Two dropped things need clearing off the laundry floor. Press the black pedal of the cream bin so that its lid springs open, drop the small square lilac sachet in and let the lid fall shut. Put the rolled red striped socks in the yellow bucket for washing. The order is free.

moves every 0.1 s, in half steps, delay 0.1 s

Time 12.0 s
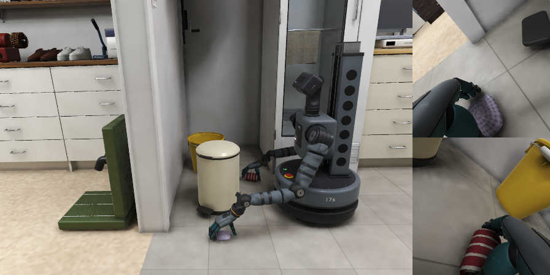C517 R569714697491599511406488532096t516488623i521606624m504606625r487607622l472604602e663654687 L513716549499600503600501503096t515512623i521394624m504394625r487393622l472396602e603661552

L500500500
Rt499501500i500497501
hold
hold
R504508500t500504501i500496501m500496500r500496500l500497502 L500502500t500497501i500503501m500504500r500504500l500503502
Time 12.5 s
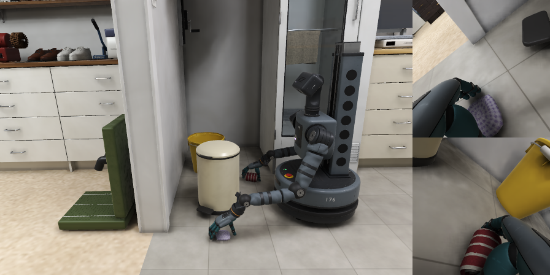C517 R569715697491599511406488532096t515489623i521604625m504606625r487607622l472604602e663654687 L513716549499600503600501503096t515512623i521394624m504394625r487393622l472396602e602660552

R502514502i500497501m500491500r500491500l500493504 L502506500t500491501i500509501m500509500r500510500l500507504
Rm500488500r500488500l500491504 Lt500488501i500511501m500512500r500512500l500509504e500498492
R504508500m500488500r500488500l501491504 L502504500t500488500i500512500m500512500r500512500l501509504
Rm500488500r500488500l501492503 Lt500489500i500511500m500513500r500512500l501508503
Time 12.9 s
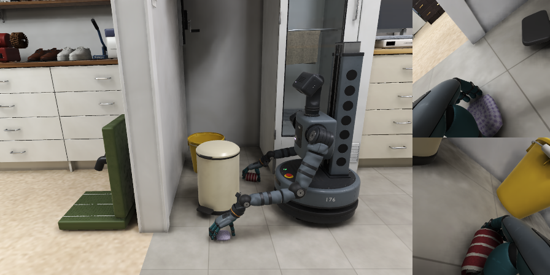C517 R569716697491599511406488532095t515491624i521603625m504598625r488598622l472598606e663654687 L513716549498600503600502503087t515504624i521403626m504400625r488402622l472402606e603660552

Rt500509502i500494502m500500501r500499500l500499501 Lt500488500i500511500m500513500r500511500l500509502
Rt500510502i500493502m500503500 Lt500492500i500505500m500511500r500505500l500508502
Lt500498500i500499500m500505500r500504500
Rt500506501i500492502 Lt500490500i500503500m500501500r500501500l500502500
